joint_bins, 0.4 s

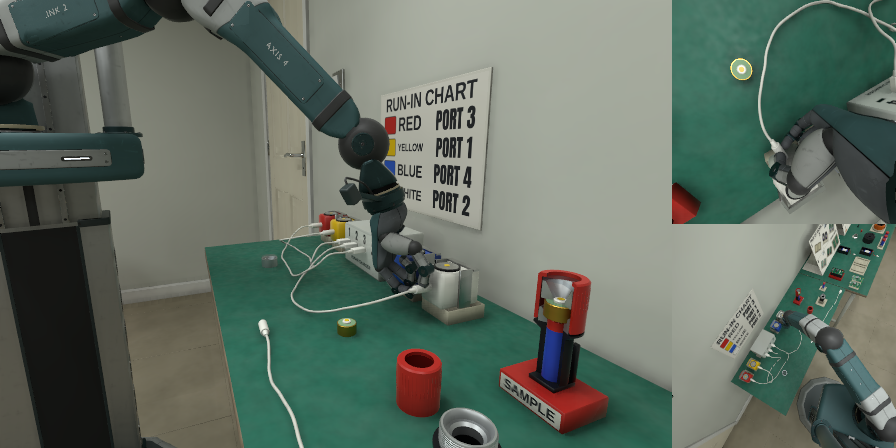R joints -53 66 70 23 -136, 505 533 847, 75 29 -60, -64 7 -76, 1, tips 18 34 108, 19 56 107, 7 45 62. Torso joints 707. Base. Camera 885 155 1060, -84 50 -21, 51 86 -1

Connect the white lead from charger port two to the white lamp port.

128 128 128 128 128 24 127 109 138 125 144 136 128 128 128 128 128 128 128
